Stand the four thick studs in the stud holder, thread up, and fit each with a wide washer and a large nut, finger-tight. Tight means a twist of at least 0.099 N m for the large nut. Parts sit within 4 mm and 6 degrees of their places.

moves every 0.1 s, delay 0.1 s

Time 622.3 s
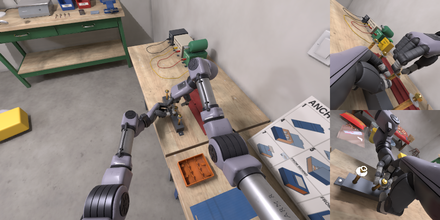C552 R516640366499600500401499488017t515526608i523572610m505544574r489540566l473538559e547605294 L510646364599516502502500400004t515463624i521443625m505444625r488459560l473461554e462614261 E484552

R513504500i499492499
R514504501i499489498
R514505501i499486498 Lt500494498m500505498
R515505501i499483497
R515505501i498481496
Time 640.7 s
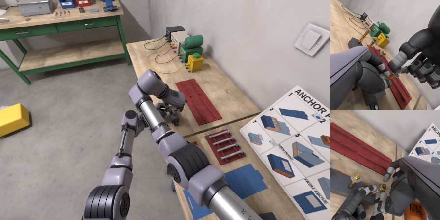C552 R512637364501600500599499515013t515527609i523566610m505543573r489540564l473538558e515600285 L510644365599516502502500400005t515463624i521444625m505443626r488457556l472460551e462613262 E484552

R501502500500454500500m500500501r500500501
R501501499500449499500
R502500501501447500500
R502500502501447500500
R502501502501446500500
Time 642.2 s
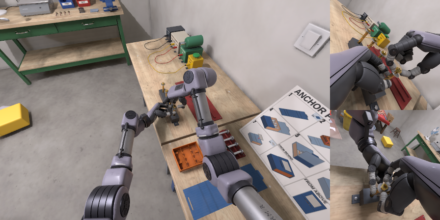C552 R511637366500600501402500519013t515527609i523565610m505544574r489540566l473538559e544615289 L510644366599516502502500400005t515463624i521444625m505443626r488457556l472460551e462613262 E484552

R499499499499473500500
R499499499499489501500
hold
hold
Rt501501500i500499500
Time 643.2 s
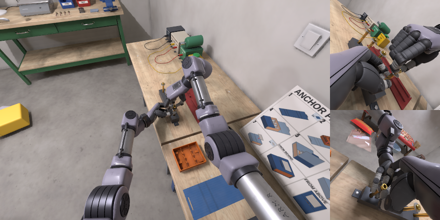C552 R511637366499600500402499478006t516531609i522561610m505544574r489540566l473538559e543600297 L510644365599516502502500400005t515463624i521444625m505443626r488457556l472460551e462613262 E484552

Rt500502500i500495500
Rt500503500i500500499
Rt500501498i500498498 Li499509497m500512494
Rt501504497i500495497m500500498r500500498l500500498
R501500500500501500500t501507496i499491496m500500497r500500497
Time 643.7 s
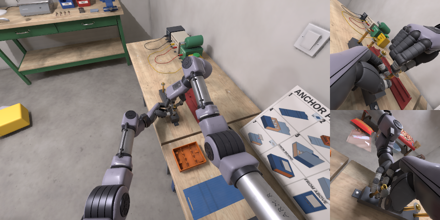C552 R511637366499600500402499478003t516533609i522558610m505544574r489540566l473538559e543600297 L510644365599516502502500400005t515463624i521444625m505443626r488457556l472460551e462613262 E484552

R501500500500515499500m500500497l500500497
R501500500500533499500t501508497i499492496m500500497r500500497
R501501499500544500500m500500497r500500497l500500498
R502501498500549501500m500500497l500500498
R502500499500552500500m500500497r500500497l500500498
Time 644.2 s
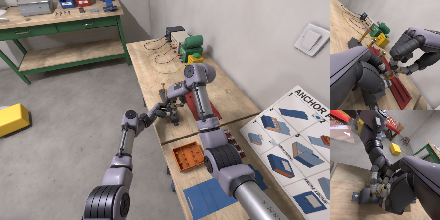C552 R511637366500600500402500520001t515534608i522556609m505544570r489540562l473538556e544614290 L511644365599516502502500400005t515463624i521443625m505443626r488457556l472460551e462613262 E484552

R501501498500553500500
R500501498500552500500m500500497r500501497l500501498
R501500498500554499500
R500500498500553499500m500500497r500501498l500501498
R500500497500552499500
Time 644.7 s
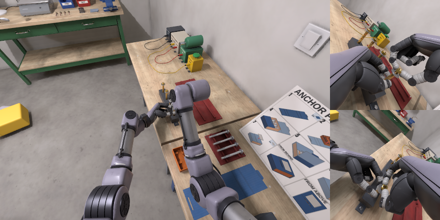C552 R512637366499600500464500593001t514534608i522556609m505544565r488541558l473539553e531628274 L511644365599516502502500400005t515463624i521444625m505443626r488457556l472460551e462613262 E484552

R499500497500553498500
R499500497499552498500m500501499r500501499l500501499
R498501497499552499500
R498500498500552499500
R497500498499552498500
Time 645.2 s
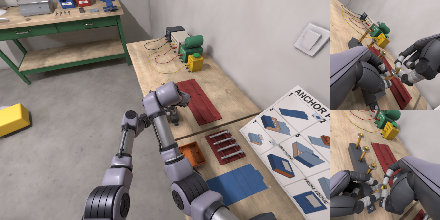C552 R513637365499600500559501581001t515534608i522556609m505545563r488542556l472540551e518621272 L511644365599516502502500400005t515463624i521444625m505443626r488457556l472460551e462613262 E484552

R497500498499551499500
R498500498499542499500
R500500498499523499500
R500499498
hold
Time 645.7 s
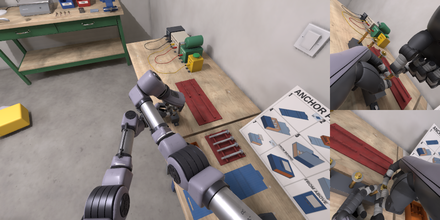C552 R512637364501600500599499516001t515534608i522556609m505545563r488542556l472540551e515601284 L510644366599516502502500400005t515463624i521444625m505444626r488457556l472460551e462613262 E484552

hold
Rt502505498i500495497r500501500
Rt500501500i500499500r500501500
Rt500499500i500501500r500499500
Rr500499500
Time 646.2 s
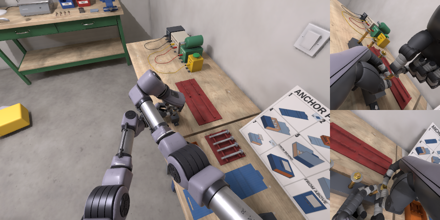C552 R512637364501600500599499515002t515534608i522557610m505545563r488543556l472540551e515600285 L510644365599516502502500400005t515463624i521444625m505443626r488457556l472460551e462613262 E484552

Rt500499499i500500499
Rt500499500i500500499
Rt500496500i500503500
Rt501494500i501508500m500499504r500499504l500499503
Ri501509500m500498507r500499505l500499504
Rt501498500i501505500m500498508r500499508l500499504
Ri500501500m500500506l500499505
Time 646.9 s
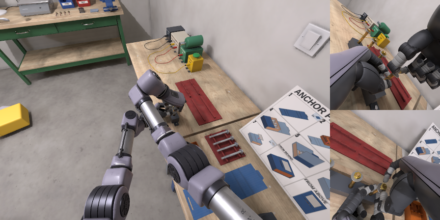C552 R512637364501600500599500515012t515527608i523566609m505543568r489541560l473539554e515600284 L510644365599516502502500400005t515463624i521444625m505443626r488457556l472460551e462613262 E484552

Rm500501504r500499504l500499504
R500500500500494500500m500501503r500500502l500499504
R500500501500477500500
R500501500500460500500r500500501
R501502500500453500500
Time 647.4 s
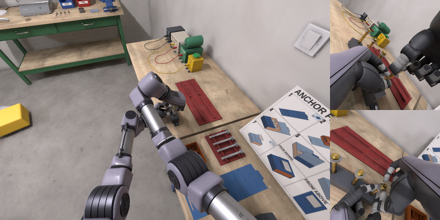C552 R511637364500600500592500539012t516527608i523566609m505544574r489540565l473538560e515606282 L510644365599516502502500400005t515463624i521444625m505443626r488457556l472460551e462613262 E484552

R502501501500454500500
R502500501501454500500 Lt504481493
R501500501501454500500
R501501501500453500500
R501501502500453500500
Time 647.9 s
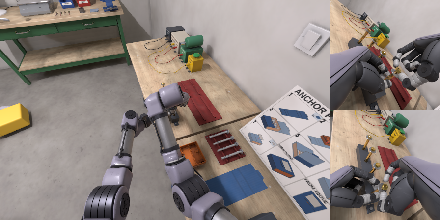C552 R512637365500600500529500596012t516528608i523566609m505544574r489540566l473538560e519624270 L510644365599516502502500400005t515463624i521444625m505443626r488457556l472460551e462613263 E484552

R501500502500452500500
R500500501500452500500
R500499501500453501500
R499499501499454501500
R499500502499453500500
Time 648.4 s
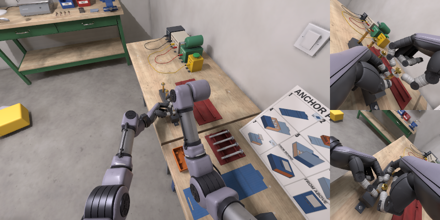C552 R512637366501600501442499582012t516528608i523566609m505544574r489540566l473538560e533627276 L510644365599516502502500400005t515463624i521444625m505443626r488457556l472460551e462613262 E484552

R499500502499453501500
R499500501499453501500
R499500501499453501500
R498500500499455500500
R499499500499459500500
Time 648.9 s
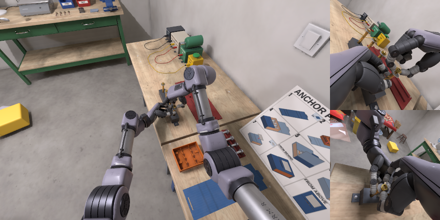C552 R511637366500600501400500507012t516528608i523566609m505544574r489540566l473538560e544614290 L510644365599516502502500400005t515463624i521444625m505443626r488457556l472460551e462613262 E484552

R499499499499476501500
R500499499499492501500
hold
hold
Rt500501500i500499500
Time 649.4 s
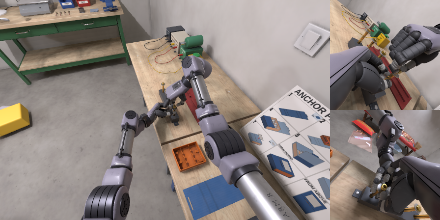C552 R511637366499600500403499477012t516528608i523566609m505544574r489540566l473538560e543599297 L510644366599516502502500400005t515463624i521444625m505443626r488457556l472460551e462613262 E484552

Rt500504500i500495500
hold
Ri500495500
Rt500502500i500495500
Rt500502500i500495500
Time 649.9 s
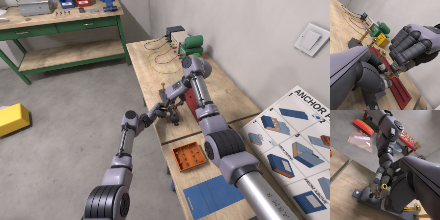C552 R511637366499600500403499477006t516531608i522560609m505544574r489540566l473538560e543600297 L510644366599516502502500400005t515463624i521444625m505443626r488457556l472460551e462613262 E484552

Rt500502500i500495500
Rt500503500i500501500
Rt500500499i500498499
Rt501503498i500495497m500500498r500500498l500500498
Rt501506497i500491495m500500497r500500497
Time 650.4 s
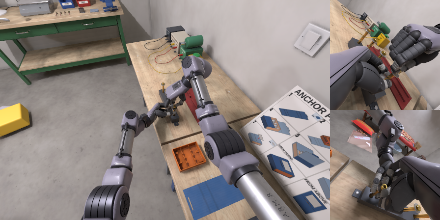C552 R511637366499600500403499477003t516533608i522558610m505544574r489540566l473538560e543600297 L510644365599516502502500400005t515463624i521444625m505443626r488457556l472460551e462613262 E484552

Rt501507497m500500497l500500497
R500500500500503500500t501508497i500492496m500500497r500500497
R500500500500518499500m500500497r500500497l500500498
R501501500500535499500m500500497l500500498
R502501498500545500500m500500497r500500497l500500498 Lt502482493m500511494
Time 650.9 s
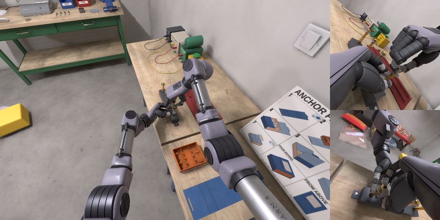C552 R511637367500600500400500496001t515534608i522556609m505544569r489540561l473538556e543605295 L511644366599516502502500400005t515463624i521444625m505444626r488457556l472460551e462613262 E484552

R502501498500550500500m500500497l500500498
R501501498500552500500
R501501498501553500500m500500497r500501498l500501498
R501501498501553500500
R501500498500553500500
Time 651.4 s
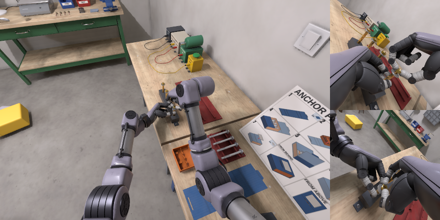C552 R512637366499600500440500580001t515534608i522556609m505544565r488541558l473538553e538626279 L511644365599516502502500400005t515463624i521444625m505443625r488457556l472460551e462613262 E484552

R500500498500553499500m500501498r500501499l500501498
R499501497500553498500
R499501497499552498500
R499501496499553499500r500501499l500501499
R498501496500553499500
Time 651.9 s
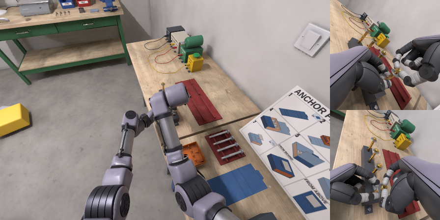C552 R512637365499600500535501594001t515534608i522556609m505545562r488542557l472539551e521625271 L511644365599516502502500400005t515463624i521444625m505444625r488457556l472460551e462613262 E484552

R498500497500553498500
R498500498499553499500
R497500498499550499500
R498500498499540499500
R499500498499520499500
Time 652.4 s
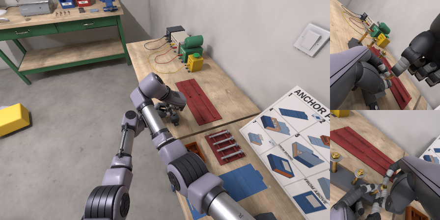C552 R512637364500600500597500525001t515534608i522556609m505545562r488543556l472540550e515607281 L510644366599516502502500400004t515463624i521444625m505444625r488457556l472460551e462613262 E484552

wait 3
Rt501504498i499496498
Rt500501500i500499500
Rt500499500i500501500
hold
Rt500499499i500501499
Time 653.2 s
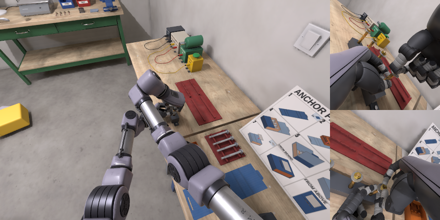C552 R512637364501600500599499515003t515533608i522558610m505545562r488543556l472540550e515600285 L511644365599516502502500400004t515463624i521444625m505444625r488457556l472460551e462613262 E484552

Rt500499500
Rt500495500i500504500
Rt501494501i501508500m500499505r500498504l500498504
Ri501509500m500499506r500497506l500499505
Rt500498500i500504500m500501507r500498508l500500506
Rm500500506l500499505
Rm500500505r500500504
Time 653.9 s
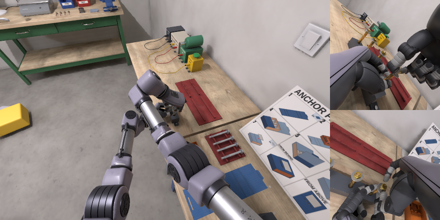C552 R512637364501600500599499515013t516527608i523567609m505544568r489540562l473539555e515600285 L511644366599516502502500400004t515463624i521444625m505444625r488457556l472460551e462613262 E484552

R500500500500491501500m500499504l500499503
R500500501500473501500
R501501500500459500500r500500501l500500501
R502501499501453499500 Lt503481493m500510495
R502500500501452500500
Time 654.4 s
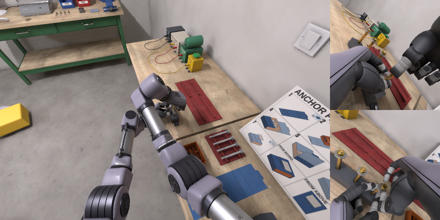C552 R512637364500600499587501548013t515527608i523566609m505544574r489540566l473538560e515611278 L511644365599516502502500400004t515463624i521444625m505444625r488457556l472460551e462613262 E484552

R501500501500452500500
R501500501500454500500
R500501501501453500500
R500501501501453500500
R500500502500453500500
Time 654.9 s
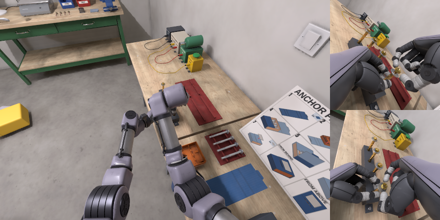C552 R512637365500600500516500599013t515527608i523566609m505544574r489540566l473538560e521626270 L511644365599516502502500400004t515463624i521444625m505443625r488457556l472460551e462613262 E484552

R500500502499452500500
R500500502499452500500
R499500501500453501500
R499500501499454501500
R499500501499452501500
